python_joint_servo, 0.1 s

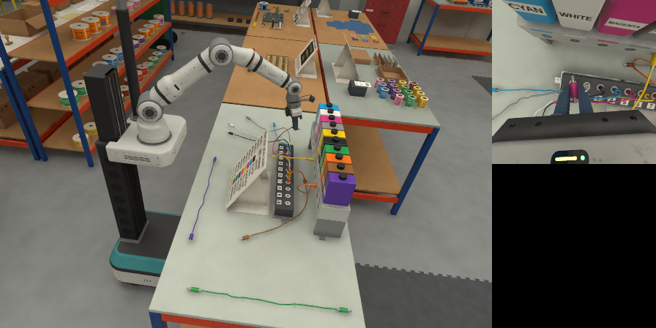R joints -15 46 75 -1 48 1, 733 175 195, 20 4 -98, 25 -97 1, 14. Torso joints 604. Base. Camera 599 -1275 1066, -5 78 -62, 99 12 7
arm.servo_j([-0.258, 0.794, 1.305, -0.015, 0.838, 0.018])
arm.gripper.move(0.014)
torso.move(0.604)
base.move(0.000, 0.000, 0.000)

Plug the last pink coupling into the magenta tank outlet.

arm.servo_j([-0.230, 0.839, 1.258, -0.061, 0.801, 0.166])
arm.gripper.move(0.000)
